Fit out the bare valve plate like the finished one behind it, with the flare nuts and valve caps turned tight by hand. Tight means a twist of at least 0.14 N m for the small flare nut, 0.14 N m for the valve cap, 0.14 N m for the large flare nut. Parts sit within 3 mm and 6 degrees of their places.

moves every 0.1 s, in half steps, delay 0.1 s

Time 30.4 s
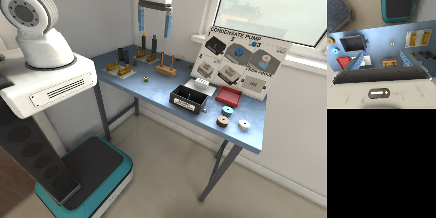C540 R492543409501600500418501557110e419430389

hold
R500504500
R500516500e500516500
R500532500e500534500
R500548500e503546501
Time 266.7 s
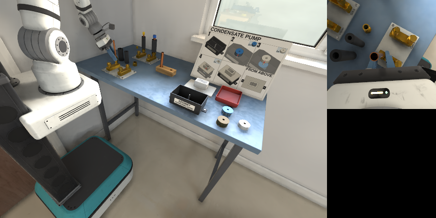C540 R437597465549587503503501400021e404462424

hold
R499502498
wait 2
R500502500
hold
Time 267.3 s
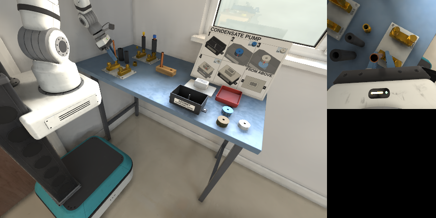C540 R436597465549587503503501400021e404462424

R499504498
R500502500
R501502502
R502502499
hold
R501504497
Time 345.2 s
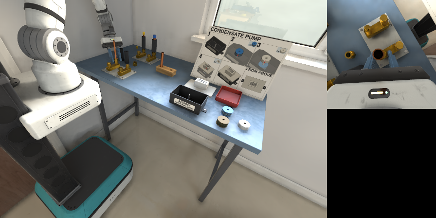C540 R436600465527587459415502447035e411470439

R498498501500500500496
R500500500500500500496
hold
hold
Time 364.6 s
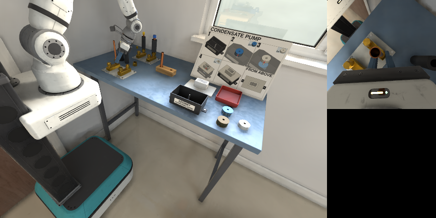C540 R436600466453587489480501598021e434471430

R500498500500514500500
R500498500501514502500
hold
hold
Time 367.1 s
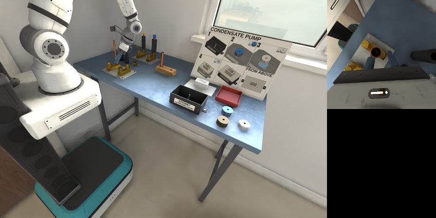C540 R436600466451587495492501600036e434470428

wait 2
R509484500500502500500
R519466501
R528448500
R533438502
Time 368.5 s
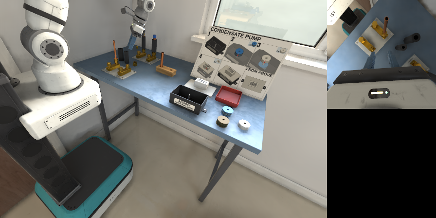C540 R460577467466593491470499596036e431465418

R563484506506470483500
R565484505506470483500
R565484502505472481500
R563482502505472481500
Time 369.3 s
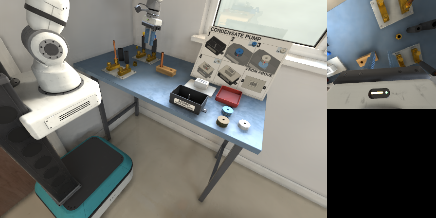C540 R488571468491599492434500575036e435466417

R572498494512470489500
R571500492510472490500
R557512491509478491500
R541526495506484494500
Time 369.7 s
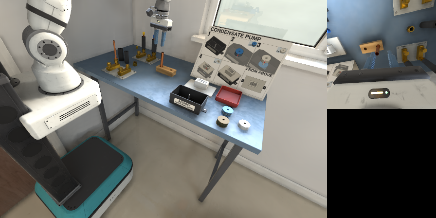C540 R501571467499600499420500560036e439467416

R525530500
R514524501
R504516503
R500508500
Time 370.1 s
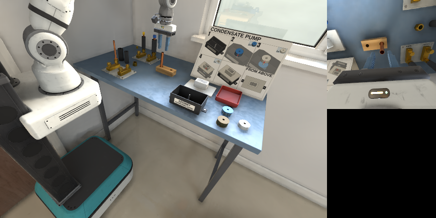C540 R505577467500600500418500558036e443469417

hold
hold
hold
R498510501499500498497
R498520501499498498496
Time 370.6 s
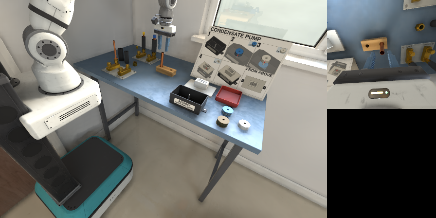C540 R505578467501600500418501558032e443470418

R497532504500498500505
R497536504500498500506
R497540504
R499538503
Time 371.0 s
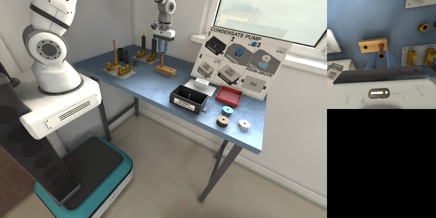C540 R504586468501600500418501557028e445472420

R501530502
R500518500
hold
hold
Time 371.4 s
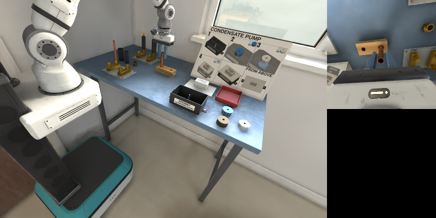C540 R504589468501600500418501557028e447473421

R500500500
hold
hold
R502500499
R503502501500500500497
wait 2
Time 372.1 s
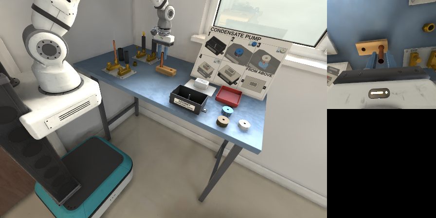C540 R505590468501600500418501557025e447474422

R499498498500500500497
hold
R502500499500500500497
hold
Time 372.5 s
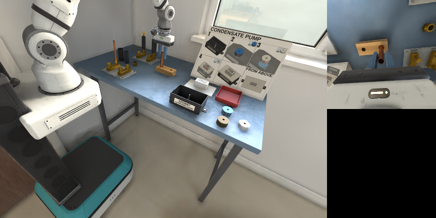C540 R505590468501600500418501557019e447474422

R500500500500500500497
hold
R500500500502500499497
R500500500
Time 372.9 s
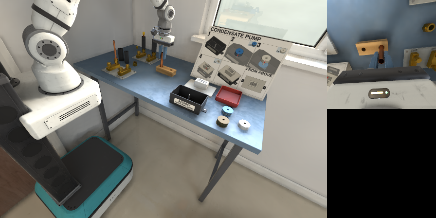C540 R505590468501600500418501557015e447474422

R500500500500500500497
hold
hold
hold
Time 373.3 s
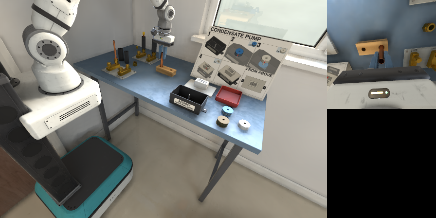C540 R505590468501600500418501557015e447474422

hold
R500496500
R500492500
R502488499
R501486497
R501484497
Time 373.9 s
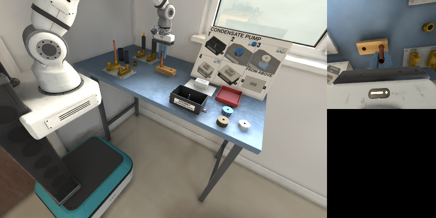C540 R505588468501600500418501557015e447473421

R500480500
R500478500
R500476500
R500472500
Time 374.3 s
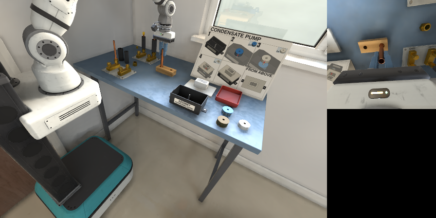C540 R505583468501600500418501557015e445471420

R500468500
R500462500
R498458501
R483454498
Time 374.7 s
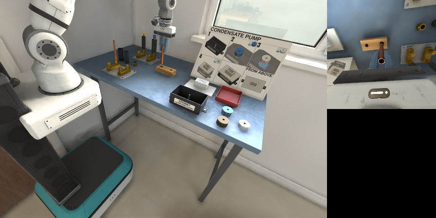C540 R505576468501600500418501557015e442469418

R467454494
R445468483
R432486476
R423498477
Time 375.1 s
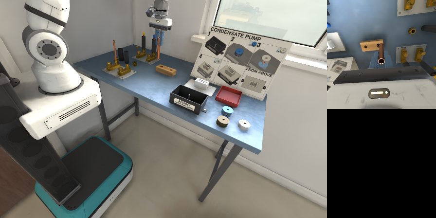C540 R495570465502600500418501557015e434464412

R421500482
R424500483
R426500479
R428500478
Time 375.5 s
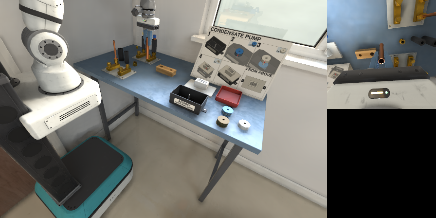C540 R479570461502600500418501557015e424459407

R426500478
R426500478
R427502477
R434510480
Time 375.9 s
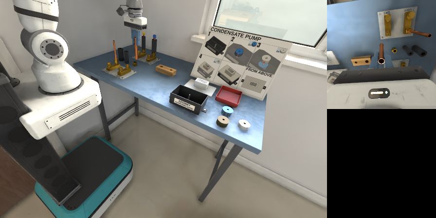C540 R462570456502600500418501557015e414456400

R442518487
R459522493
R475520496
R489516497
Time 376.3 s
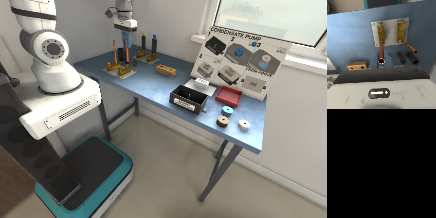C540 R455574454502600500418501557015e411455398

R497508499
hold
hold
R500500500
R502504499
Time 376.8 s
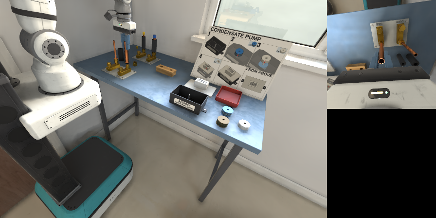C540 R454575454501600500418501557015e412455399

R503506498
R503504498
R504502500
R503504501
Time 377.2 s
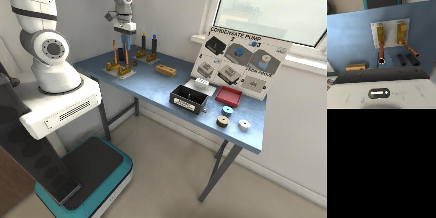C540 R455576454501600500418501557015e412455399

R500504500
R498504501
R500504500
R500504500
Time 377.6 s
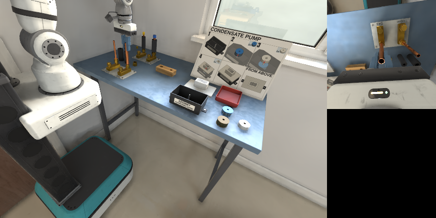C540 R455578454501600500418501557015e413456400

hold
hold
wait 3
R500500500
R499502498
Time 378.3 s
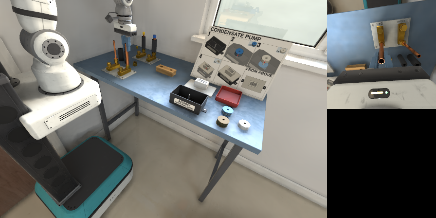C540 R455578454501600500418501557015e413456400

R499504498
hold
R500502500
hold
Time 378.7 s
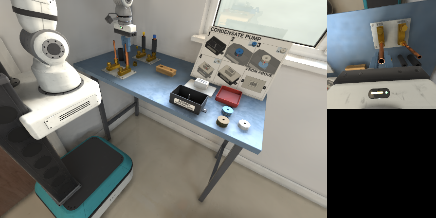C540 R455578454501600500418501557015e413456400

R499502498
hold
R498502501
hold
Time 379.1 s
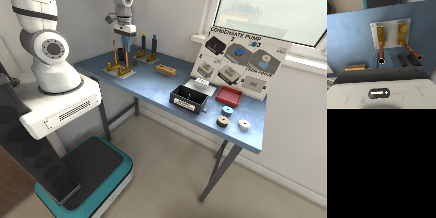C540 R455579454501600500418501557015e413456401

hold
R500502500
hold
R500502500
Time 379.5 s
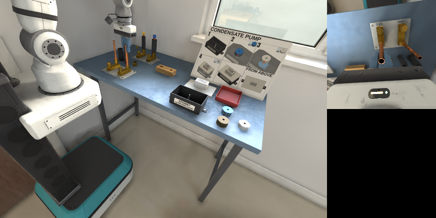C540 R455579454501600500418501557015e413456401

R500500500
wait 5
R500500500500500500504
hold
R500500500500500500521
hold
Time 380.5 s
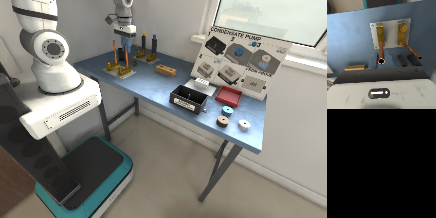C540 R455579454501600500418501557032e413456401

hold
hold
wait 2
R500482500
R500462500
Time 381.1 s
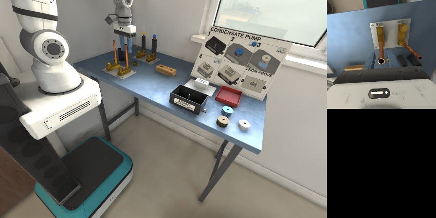C540 R455579454501600500418501557036e413456400

R502440503
R503434510500502500500
R505448513497512504500
R508470514495524507500
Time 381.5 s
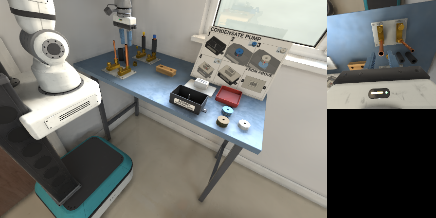C540 R455566456501600500419501559036e409454395

R509486516494532510500
R508492518494534510505
R506496519494534510500
R507498521492534511503
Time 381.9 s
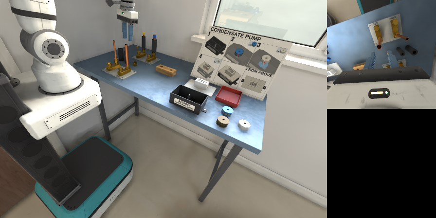C540 R457564459494600496433499574036e413455400

R507498521492534511500
R507498521494534510500
R507500521493534508500
R508502523493534508500
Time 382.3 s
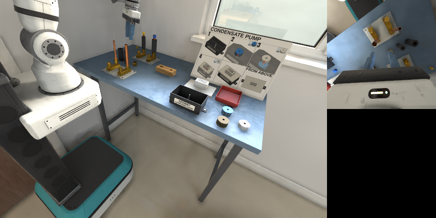C540 R459564463486599494453498588039e418457405

R508502523494536510500
R507502521494536510503
R506502519495534512500
R505504520498534513504
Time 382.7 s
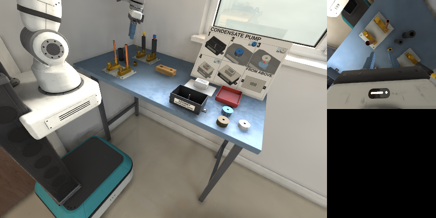C540 R460564468477597494477501597039e423460410

R503504521500534512500
R502504520501534511500
R502504520502534512500
R502506520503534514500
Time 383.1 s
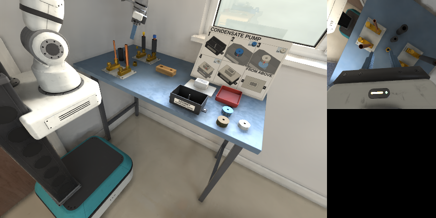C540 R461565472468595501501500600043e426461412

R500508521502534512500
R499506519502534512500
R499506519502534512500
R503506521502534512500
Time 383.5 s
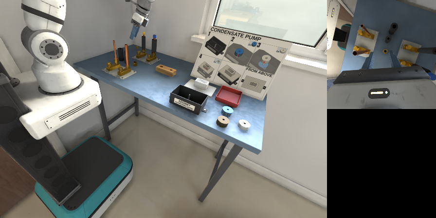C540 R461566476461591511526500597043e429462413

R503508521502532512500
R501506518503528510500
R500506512502522508500
R499504507501516506500
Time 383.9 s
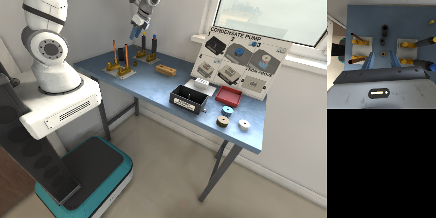C540 R462568480457588521546501589043e431463414

R500502504
hold
hold
hold
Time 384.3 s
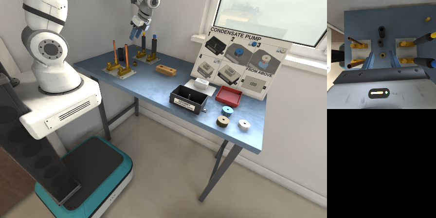C540 R462569481457587523550502586043e432463414

R500500500
R500508500e499508498
R500520500e499520498
R500536500e499536498
R500548500e500544500
R500558500e504550503
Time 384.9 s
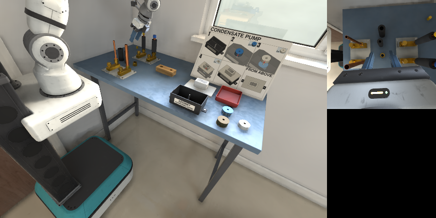C540 R462575481457587523550502586043e432470414

R500556500e504548503
R500548500e500544500
R500540500e499542498
R500542500e499542498
